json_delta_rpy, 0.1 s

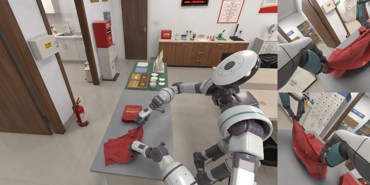R 665 -63 159, 24 15 -96, 80 52 28, 0, tips 21 54 151, 31 71 154, 5 69 154. L 686 206 158, 39 -15 -91, -84 34 -42, 0, tips 22 -46 154, 31 -64 155, 6 -59 153. Base. Camera 544 809 1075, 13 -82 -55, -99 -14 -2

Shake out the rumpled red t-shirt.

{"right": {"position": {"x": -14.9, "y": -0.6, "z": -13.2}, "rotation": {"roll": -0.8, "pitch": 1.2, "yaw": 0.5}}, "left": {"position": {"x": -13.9, "y": -0.1, "z": -13.4}, "rotation": {"roll": 0.5, "pitch": 1.2, "yaw": -0.5}}}
